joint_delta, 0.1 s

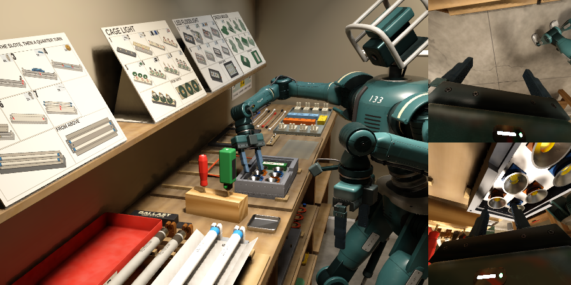R joints 91 54 -99 101 -65 66 113, 447 -163 93, -9 49 -87, -96 -27 -5, 49. L joints 71 80 -55 89 -94 107 -42, 406 517 183, -1 0 -100, -75 -66 0, 110. Torso joints 403. Base. Camera 854 1396 675, -16 -94 -29, -98 18 -2

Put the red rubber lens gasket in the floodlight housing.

R505531512509485550352500 B500500500
